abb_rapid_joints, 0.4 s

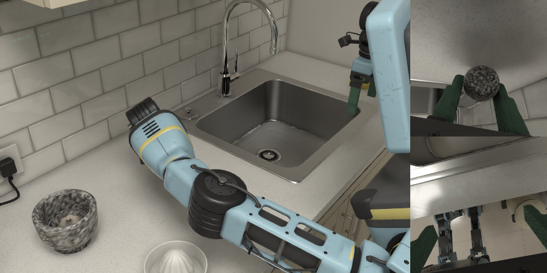R joints 149 46 -69 115 -54 115 -99, 370 -210 181, 0 0 -100, 0 -100 0, 110. L joints 134 18 -97 42 126 -60 -60, 768 111 52, 35 -58 -74, 93 30 21, 38. Torso joints 302. Camera 41 762 686, 56 -63 -54, -75 -66 -1
T_ROB_R: MoveAbsJ [148.8,46.2,-68.6,115.4,-54.3,115.3,-99.1], vmax, fine, tool0;
T_ROB_R: g_MoveTo 110.0;
T_ROB_L: MoveAbsJ [133.6,18.1,-97.2,41.9,126.0,-60.2,-59.5], vmax, fine, tool0;
T_ROB_L: g_MoveTo 38.1;
Set_torso [301.5];

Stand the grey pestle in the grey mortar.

T_ROB_L: MoveAbsJ [133.7,18.4,-96.7,42.0,126.3,-61.0,-60.0], vmax, fine, tool0;
T_ROB_L: g_MoveTo 28.0;
